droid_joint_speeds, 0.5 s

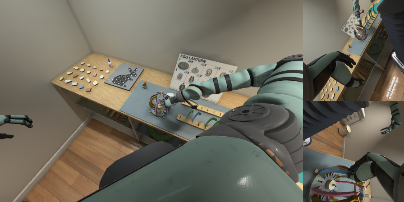R joints 37 89 -76 127 -108 14 127, 326 -255 180, 43 1 -90, 5 100 4, 1, tips 12 31 105, 18 43 106, 3 46 105. L joints 19 85 -15 103 141 -83 -31, 383 366 335, 0 -2 -100, -34 94 -2, 46, tips 12 -10 104, 18 -69 106, 3 -69 106. Torso joints 449. Base. Head -25 55. Camera 58 -30 710, 52 -24 -82, -42 -91 0

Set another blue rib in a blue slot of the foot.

[-0.07, -0.03, 0.07, -0.02, -0.13, 0.00, 0.15, 1.00, 0.000, 0.000, 0.000, 0.000, 0.000, 0.000, 0.000, 0.000, 0.000, 0.00, 0.00, 0.00, 0.00, 0.00, 0.00, 0.00, 0.43, 0.000, 0.000, 0.000, 0.000, 0.000, 0.000, 0.000, 0.000, 0.000, 0.000, 0.000, 0.000, 0.000, 0.00, 0.00]
